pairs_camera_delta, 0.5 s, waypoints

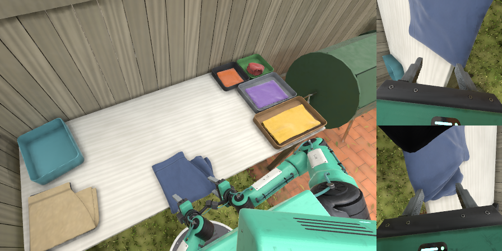R 119 292 982, -47 -10 88, -30 -92 -27, 68. L -48 363 933, -48 -9 87, 30 92 26, 69. Base. Camera 1067, 2 -53 -85

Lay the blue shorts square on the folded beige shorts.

R: position x=+17 y=+71 z=+42 rotation rx=+24.3 ry=-9.9 rz=+6.8 | L: position x=+18 y=+68 z=+40 rotation rx=+24.4 ry=-9.5 rz=+6.8 | base forward=+0 left=+0 turn_left=+0.0
